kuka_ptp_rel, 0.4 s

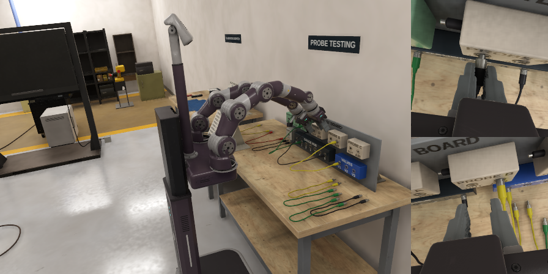R joints -10 27 30 57 -9 34 16, 663 -103 278, 55 1 -84, 1 -100 0, 28. L joints -14 43 20 55 -15 30 26, 686 60 210, 54 0 -84, 0 -100 0, 13. Torso joints 741. Base. Camera -319 -1397 867, 23 91 -35, 95 -28 -10

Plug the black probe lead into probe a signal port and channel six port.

R: PTP_REL {A1 0.01, A2 0.27, A3 -0.12, A4 -0.22, A5 0.05, A6 0.11, A7 -0.06}
L: PTP_REL {A1 0.18, A2 1.52, A3 -1.01, A4 -1.52, A5 0.67, A6 0.97, A7 -0.87}
L: GRIP(0.3)
